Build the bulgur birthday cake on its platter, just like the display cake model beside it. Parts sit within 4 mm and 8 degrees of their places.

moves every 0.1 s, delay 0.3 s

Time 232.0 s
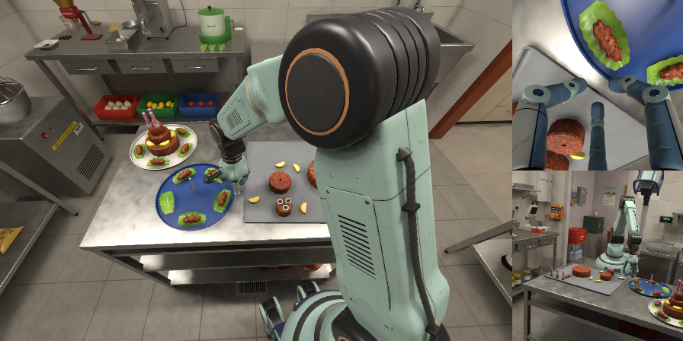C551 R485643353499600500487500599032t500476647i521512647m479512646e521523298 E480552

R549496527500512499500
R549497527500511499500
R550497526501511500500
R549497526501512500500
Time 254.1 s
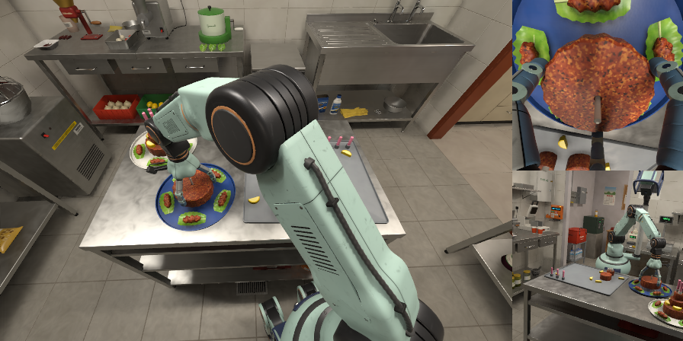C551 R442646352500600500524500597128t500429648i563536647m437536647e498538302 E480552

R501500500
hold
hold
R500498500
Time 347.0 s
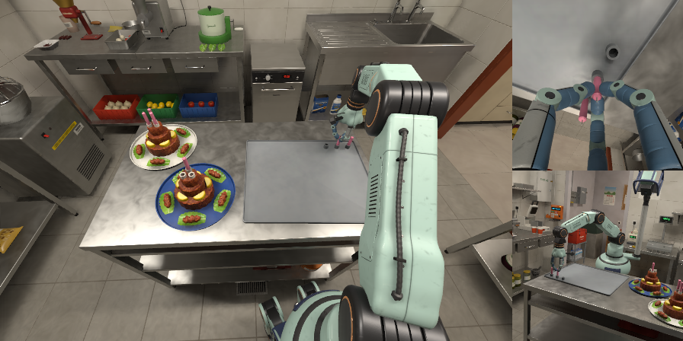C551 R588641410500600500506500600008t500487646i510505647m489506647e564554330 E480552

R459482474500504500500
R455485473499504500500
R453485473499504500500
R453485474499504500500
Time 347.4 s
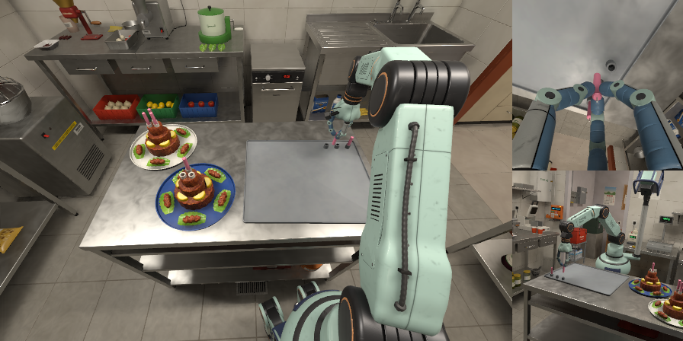C551 R575632402500600501511499599008t500487646i510505647m489506647e556541322 E480552

R453485475499504500500
R453487475499504501500
R452488475500504501500
R452488476500504501500
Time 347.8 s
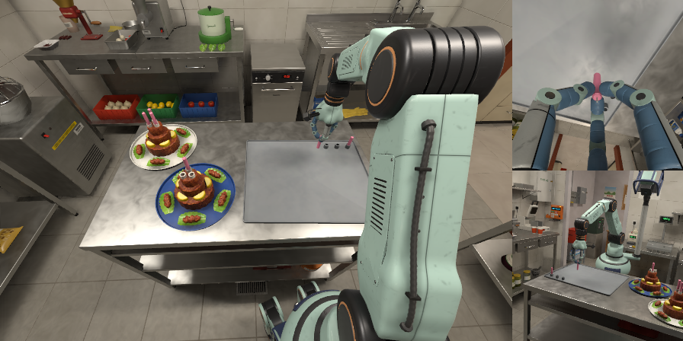C551 R552625390501600500518500598008t500488646i510505647m489506647e546529311 E480552

R451488477499504500500
R452488477499504500500i494498497m505496497
R451489478499504501500
R451489478499504501500
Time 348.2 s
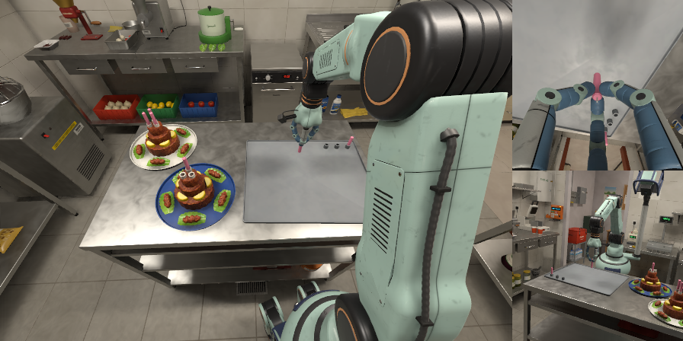C551 R533621381501600501523499597008t500488646i510505647m489506647e538522301 E480552

R450489479500504501500
R450490480500505501500
R450491480499505501500
R449490481499504500500
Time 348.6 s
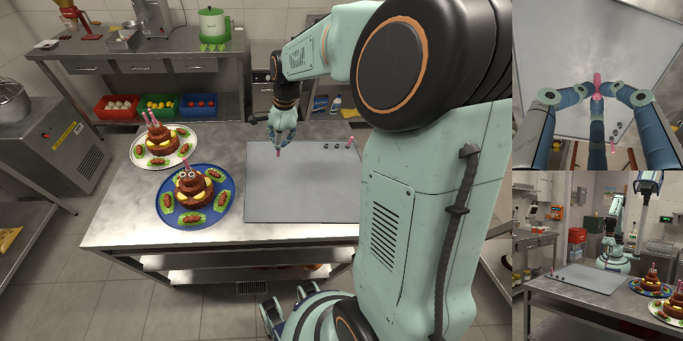C551 R512616372500600501529499596008t500488646i510506646m489505647e533518294 E480552

R448490483500504500500
R447491484500504501500i495497498m506497497
R449491483499504501500
R448491482500504501500
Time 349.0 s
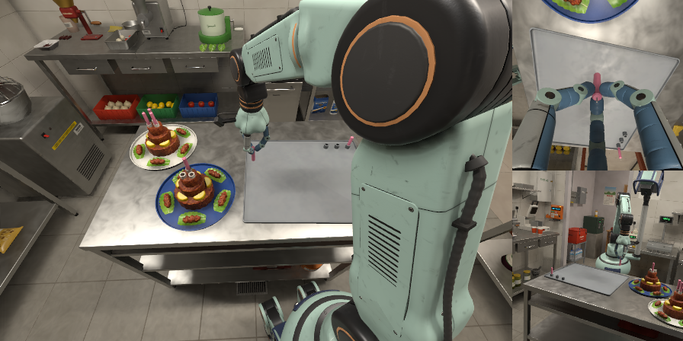C551 R489611364501600501535499594008t500488646i509506646m489505647e527518291 E480552

R448490482500504501500
R448490482500504501500
R448493484500504501500
R451496487499504501500
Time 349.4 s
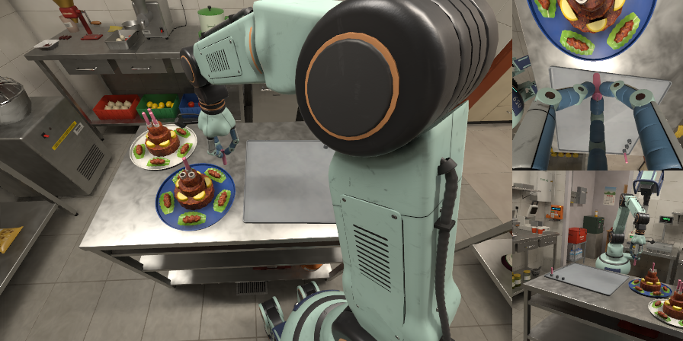C551 R464607355500600500542499591008t500488646i510506647m489505647e519520291 E480552

R457500490499503500500
R467505494500503500500
R479510497
R489510499500501501500
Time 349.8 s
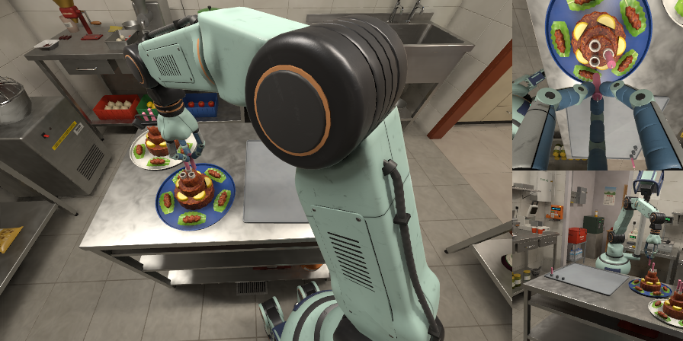C551 R444606350501600500547500588008t500488646i510506647m489505647e508526293 E480552

R496505500
R499501500
Rt500503499i495496497
hold
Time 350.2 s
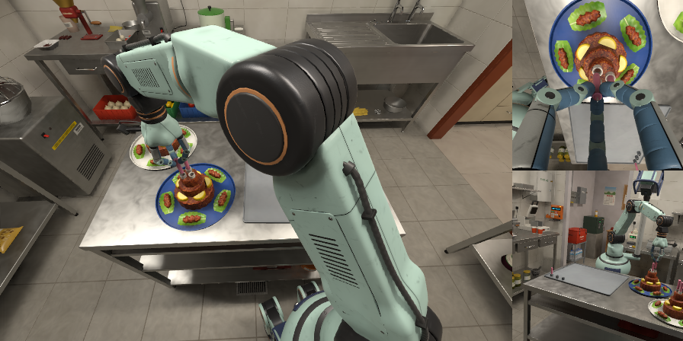C551 R439609350500600500548500588008t500488646i510506647m489505647e504529294 E480552

R500501501
R499503502
R499504502
R499505501
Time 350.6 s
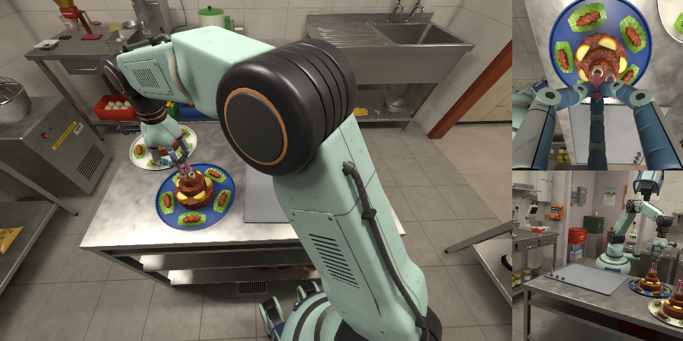C551 R439609350500600500548500588008t500487646i510505647m489505647e504529294 E480552

R500505500
R501505499
R501504500
R500504500
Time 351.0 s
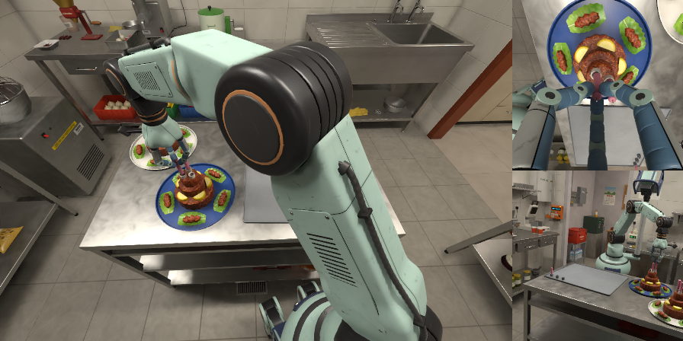C551 R439611350500600500548500588008t500487646i510505647m489505647e503530295 E480552

R500505500
R500505500
R500503500
hold
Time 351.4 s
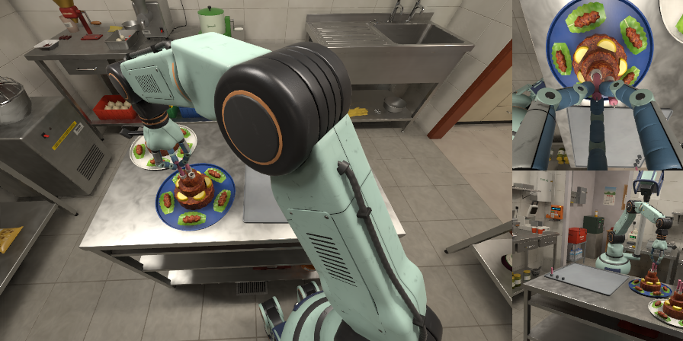C551 R439613350500600500548500588008t500487646i510505647m489505647e503530295 E480552

hold
Ri496498498m504498498
Rt500501499i499499499m501499499
Rt500499500i501501500m499501500
Rt500497500i503501500m497502500
Rt500497500i502501500
hold
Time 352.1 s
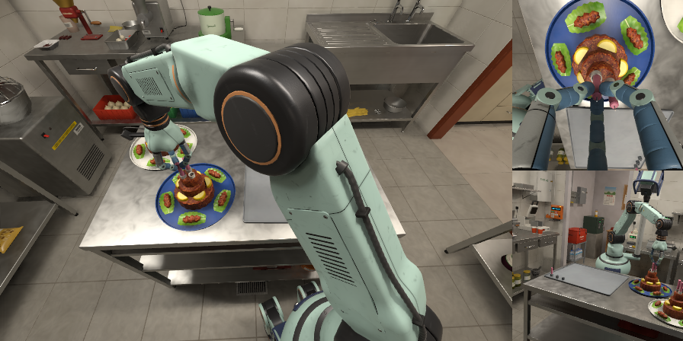C551 R439614350500600500548500588009t500487646i511505647m489506647e503530295 E480552

R500499500t500499500i502502500
R500489500
R503480502
R517478507
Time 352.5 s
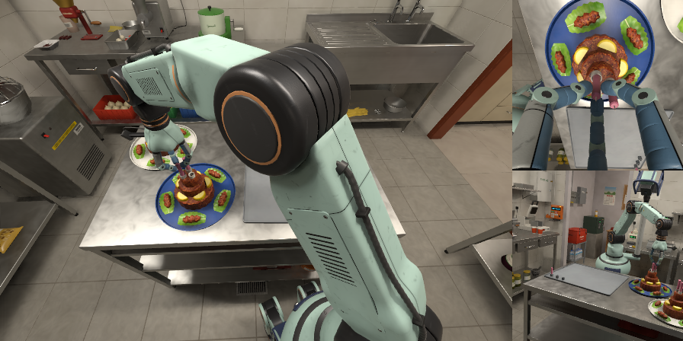C551 R439613350500600500548500588015t500484646i513506647m486507647e503530295 E480552

R533483513
R544491517500499500500m500501500
R549499518
R550505518
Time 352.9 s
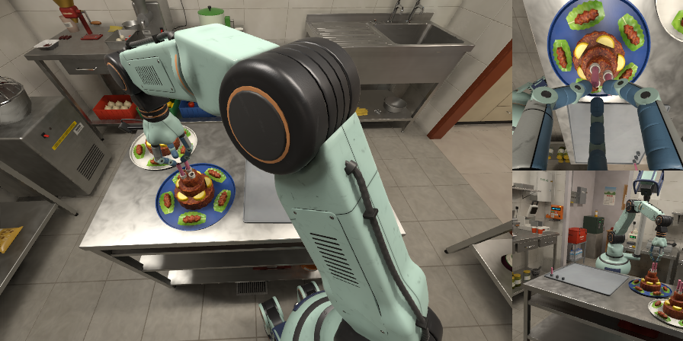C551 R446605353500600500548500588016t500484646i514508647m486507647e508526294 E480552

R550507518500499500500
R550508520
R548508521500499499500
R549508520
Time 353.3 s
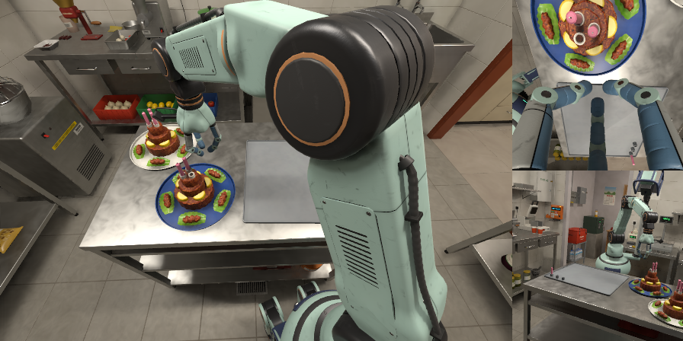C551 R465606360499600500547500588017t500483646i514508647m486508647e519521293 E480552

R549509519
R548509519500499499500
R548510519
R549510520
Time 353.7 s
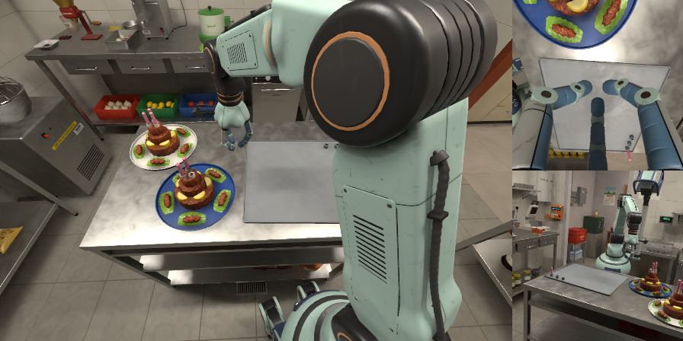C551 R487610368499600500546501589017t500483646i514508647m486508647e526520295 E480552

R549509520501499500500
R549509519
R549509519
R549511519500499499500
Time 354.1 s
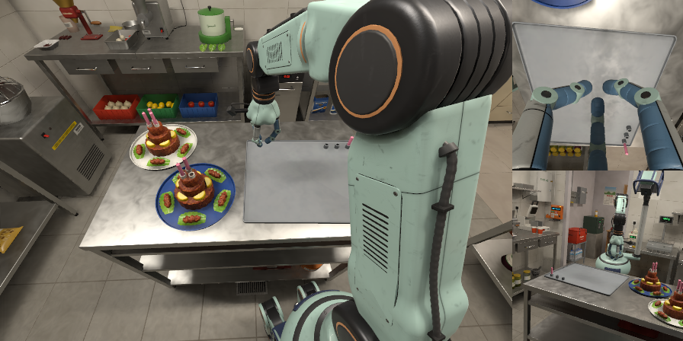C551 R508614376499600499545501589017t500483646i514508647m486508647e532521299 E480552

R549513520
R551512519
R550510518
R550510519500499499500
